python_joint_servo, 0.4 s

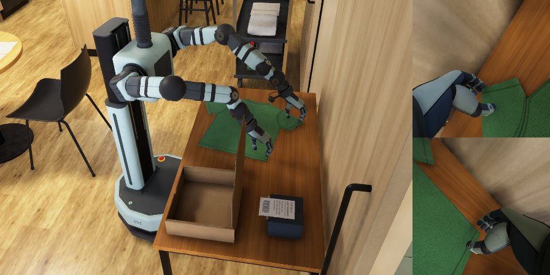R joints 115 22 50 84 46 7 -26, 629 -155 838, -1 -1 -100, 100 -2 -1, 39, tips 12 14 105, 18 65 105, 3 65 106, -10 66 102. L joints 112 -6 16 55 18 -18 -4, 706 100 832, 0 0 -100, -100 0 0, 39, tips 12 -14 105, 18 -65 105, 4 -65 105, -10 -66 102. Torso joints 627. Base. Camera 883 -1267 1869, -31 70 -65, 93 38 -4
right.servo_j([2.006, 0.382, 0.872, 1.470, 0.798, 0.129, -0.450])
right.gripper.move(0.039)
right.move_thumb(0.012, 0.014, 0.105)
right.move_index(0.018, 0.065, 0.105)
right.move_middle(0.003, 0.065, 0.106)
right.move_ring(-0.010, 0.066, 0.102)
left.servo_j([1.961, -0.107, 0.281, 0.964, 0.316, -0.323, -0.076])
left.gripper.move(0.039)
left.move_thumb(0.012, -0.014, 0.105)
left.move_index(0.018, -0.065, 0.105)
left.move_middle(0.004, -0.065, 0.105)
left.move_ring(-0.010, -0.066, 0.102)
torso.move(0.627)
base.move(0.000, 0.000, 0.000)

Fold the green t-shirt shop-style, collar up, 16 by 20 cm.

right.servo_j([1.997, 0.378, 0.866, 1.463, 0.787, 0.134, -0.449])
right.move_thumb(0.013, 0.014, 0.104)
right.move_index(0.018, 0.064, 0.105)
left.servo_j([1.951, -0.109, 0.279, 0.957, 0.315, -0.320, -0.075])
left.move_thumb(0.012, -0.013, 0.105)
left.move_index(0.018, -0.065, 0.106)
left.move_middle(0.004, -0.066, 0.105)
left.move_ring(-0.010, -0.065, 0.102)
